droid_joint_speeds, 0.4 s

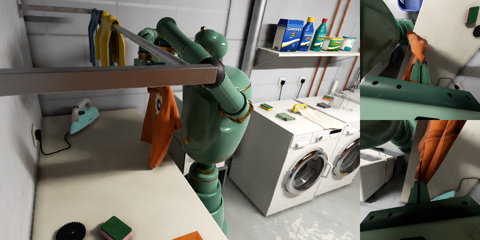R joints 150 49 -111 123 -85 110 -88, 319 -202 1251, -1 0 -100, 86 50 0, 3. L joints 134 24 -81 103 -96 131 139, 316 71 1329, 0 0 -100, 98 18 0, 2. Torso joints 379. Base. Camera 686 967 1638, -41 -80 -44, -91 41 9

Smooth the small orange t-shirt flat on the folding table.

[0.05, 0.09, 0.15, 0.25, 0.21, 0.10, 0.06, 0.99, -0.09, 0.00, 0.22, 0.17, 0.28, 0.04, 0.26, 1.00, 0.000, 0.000, 0.000, 0.000]
